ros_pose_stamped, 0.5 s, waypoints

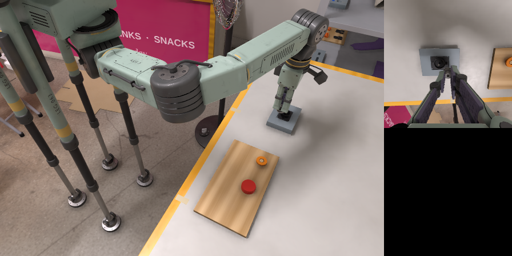R 714 203 82, -1 0 -100, -3 -100 0, 11. Base. Camera 782 -467 664, -33 58 -74, 87 49 -1
pose: {position: {x: 0.7140, y: 0.2032, z: 0.0824}, orientation: {x: -1.000, y: 0.015, z: 0.004, w: 0.000}}
gripper: {position: 0.0112}
base: {forward: 0.0000, left: 0.0000, turn_left: 0.000}

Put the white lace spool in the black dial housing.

pose: {position: {x: 0.7126, y: 0.2260, z: 0.0804}, orientation: {x: -1.000, y: 0.011, z: 0.004, w: 0.000}}
gripper: {position: 0.0074}
